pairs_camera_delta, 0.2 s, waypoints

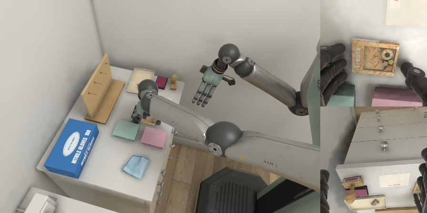R 189 -77 1060, -28 51 82, -26 78 -57, 126, tips 0 -75 145, 23 74 147, 0 74 147, -23 74 147. L -55 60 1060, -4 53 85, 97 23 -9, 77, tips 0 48 145, 23 -47 146, 0 -46 146, -23 -46 146. Camera 1714, 4 -59 -81

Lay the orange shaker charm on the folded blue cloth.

R: position x=-1 y=+0 z=+0 rotation rx=+0.1 ry=+0.0 rz=+0.0 | L: position x=+1 y=+3 z=+3 rotation rx=+0.1 ry=+0.2 rz=-0.1 grip=-9 thumb thumb_x=+0 thumb_y=-6 thumb_z=+0 index index_x=+0 index_y=+5 index_z=+0 middle middle_x=+0 middle_y=+4 middle_z=+0 ring ring_x=+0 ring_y=+5 ring_z=+0
